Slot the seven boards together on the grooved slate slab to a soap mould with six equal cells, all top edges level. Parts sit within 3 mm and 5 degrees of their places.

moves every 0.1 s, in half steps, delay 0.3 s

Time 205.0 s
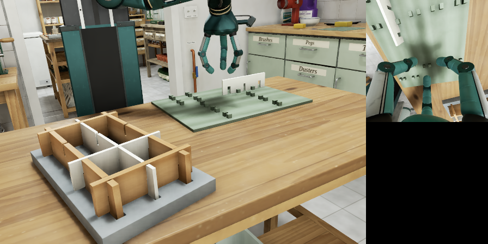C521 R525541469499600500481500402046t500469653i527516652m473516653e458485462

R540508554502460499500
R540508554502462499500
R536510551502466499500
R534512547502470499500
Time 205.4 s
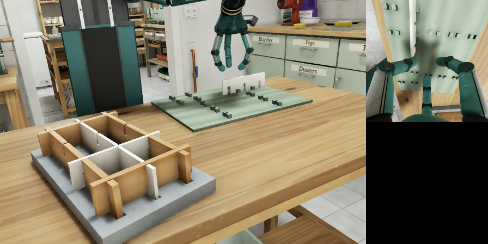C521 R533543481499600500511500401046t500469653i527516652m473516653e471481465

R528514540500476500500
R524516532500480500500
R517516523502484499500
R511514517502490499500
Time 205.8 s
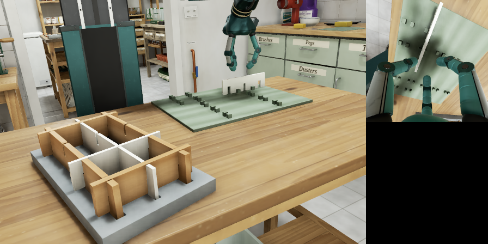C521 R541545491500600500534501406046t500469653i527516652m473516653e484474469

R505508509500496500500
hold
hold
R500504500
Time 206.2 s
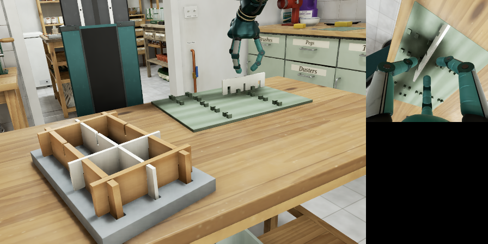C521 R544548496499600501543501410046t500469653i527516652m473516653e490470472

R503510501
R503516501499498498500
R503520501
R502522504
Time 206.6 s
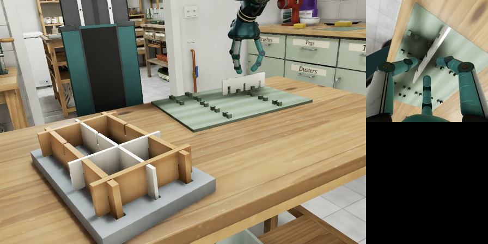C521 R544549496499600500543501410046t500469653i527516652m473516653e491469472

R504520503
R503516501
R500514500
R500512500
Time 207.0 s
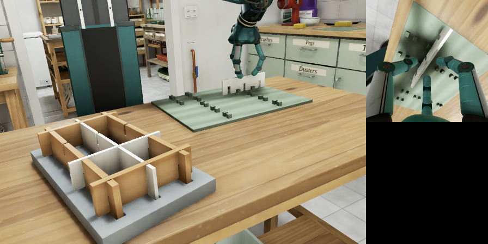C521 R545554497500600500544500410046t500469653i527516652m473516653e494467473

R498508501
R498504501
hold
hold
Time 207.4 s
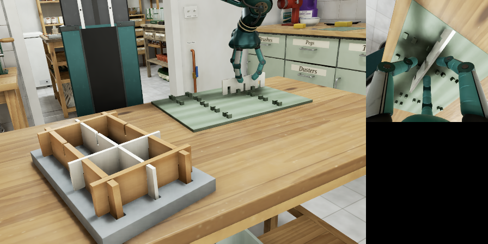C521 R545556497500600500544500410046t500469653i527516652m473516653e497465473

Rt500502501i498499501m502499501
hold
Rt500502501
Rt500502501i498499501m502499501
Rt500502501
